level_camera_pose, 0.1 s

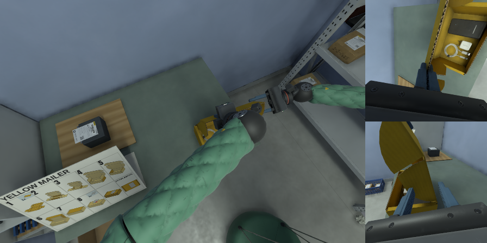R 305 686 363, -95 24 -20, -25 -22 94, 53. L 115 578 262, -18 84 52, 28 55 -79, 2. Base. Camera 1655, -3 92 39, 100 3 0
R576671341405524480475478594053 L529644316482584552528555421002 B500500500

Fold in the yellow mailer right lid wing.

R579674338403523488484481597049 L530646313480581555527558423000
